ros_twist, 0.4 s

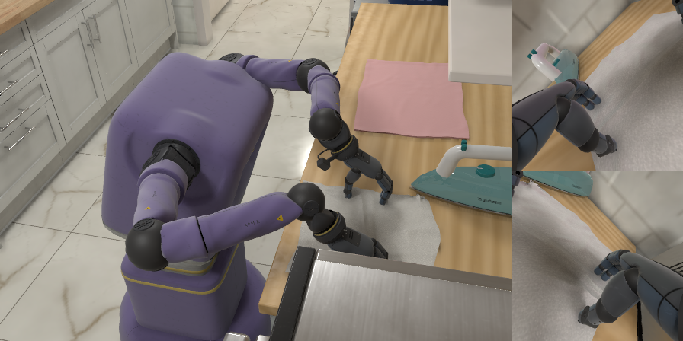R 602 -395 914, 1 1 -100, 100 4 1, 63, tips 16 1 105, 26 79 106, 7 79 106. L 594 -168 915, 1 0 -100, -100 -3 -1, 62, tips 16 -2 105, 26 -79 107, 7 -79 107. Camera 656 -1144 1730, -25 76 -61, 96 27 -6

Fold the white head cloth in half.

right_twist: {linear: {x: -0.013, y: -0.001, z: 0.000}, angular: {x: 0.00, y: 0.00, z: 0.00}}
right_gripper: {position: 0.029}
right_thumb: {thumb_x: 0.002, thumb_y: 0.066, thumb_z: -0.005}
right_index: {index_x: 0.000, index_y: -0.046, index_z: -0.005}
right_middle: {middle_x: 0.000, middle_y: -0.027, middle_z: -0.001}
left_twist: {linear: {x: -0.011, y: -0.001, z: 0.000}, angular: {x: 0.00, y: 0.00, z: 0.00}}
left_gripper: {position: 0.027}
left_thumb: {thumb_x: 0.005, thumb_y: -0.069, thumb_z: -0.008}
left_index: {index_x: 0.000, index_y: 0.049, index_z: -0.007}
left_middle: {middle_x: 0.000, middle_y: 0.026, middle_z: 0.000}
